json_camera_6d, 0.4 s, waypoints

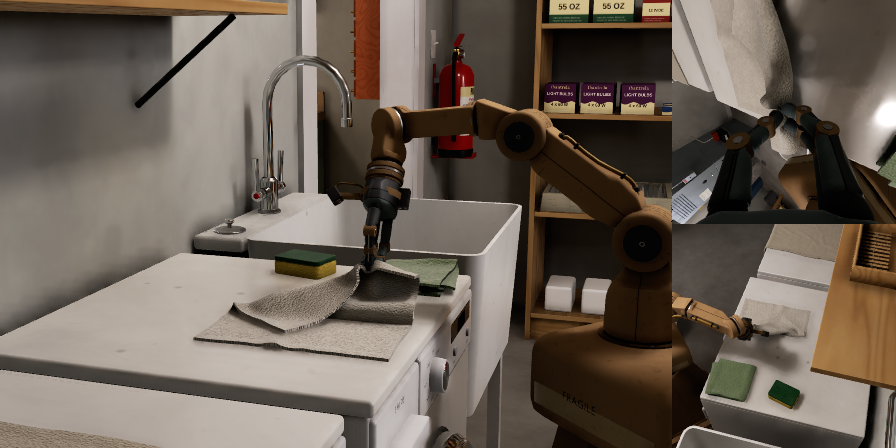R 53 52 1385, -17 92 -35, 24 39 89, 0, tips 0 -8 124, 10 4 124, -10 5 124. Camera 415, -1 -98 -20
{"arm": {"position": [0.053, 0.052, 1.385], "rotation": [-0.956, -0.065, 0.286, 0.240, 0.387, 0.890], "gripper": 0.000, "thumb": [0.000, -0.008, 0.124], "index": [0.010, 0.004, 0.124], "middle": [-0.010, 0.005, 0.124]}}

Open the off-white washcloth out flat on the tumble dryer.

{"arm": {"position": [0.063, 0.076, 1.421], "rotation": [-0.955, -0.064, 0.288, 0.243, 0.384, 0.891], "gripper": 0.000, "thumb": [0.000, 0.007, 0.117], "index": [0.010, -0.005, 0.120], "middle": [-0.010, -0.004, 0.119]}}
